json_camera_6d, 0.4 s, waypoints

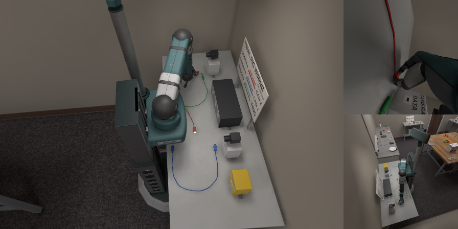R 178 -312 1555, 69 4 72, -48 -72 50, 5, tips 15 31 124, 17 58 125, 7 43 69. Base. Camera 2024, -6 -54 -84
{"arm": {"position": [0.178, -0.312, 1.555], "rotation": [-0.539, 0.692, 0.479, -0.481, -0.720, 0.500], "gripper": 0.005, "thumb": [0.015, 0.031, 0.124], "index": [0.017, 0.058, 0.125], "middle": [0.007, 0.043, 0.069]}, "base": [0.000, 0.000, 0.000]}

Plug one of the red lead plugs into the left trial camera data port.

{"arm": {"position": [0.174, -0.346, 1.504], "rotation": [-0.539, 0.693, 0.479, -0.482, -0.720, 0.498], "gripper": 0.000, "thumb": [0.019, 0.061, 0.112], "index": [0.022, 0.029, 0.110], "middle": [0.007, 0.043, 0.065]}, "base": [0.000, 0.000, 0.000]}
